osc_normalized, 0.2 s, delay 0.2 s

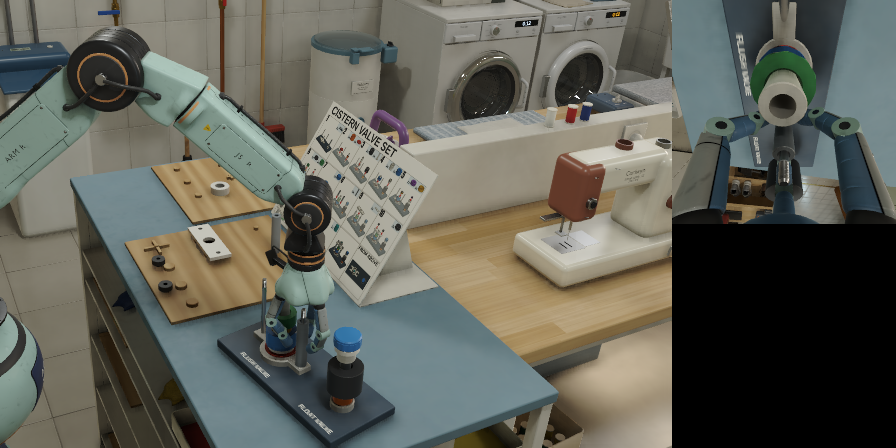R 496 -219 86, 0 0 -100, 97 -22 0, 31, tips 0 -23 147, 20 12 146, -20 12 147. Base. Camera 73 -1218 902, 37 79 -48, 92 -39 6

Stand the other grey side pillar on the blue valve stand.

[-0.003, 0.007, 0.133, 0.000, 0.000, 0.000, 0.57, 0.000, 0.000, 0.000, 0.000, 0.000, 0.000, 0.000, 0.000, 0.000, 0.000, 0.000, 0.000]
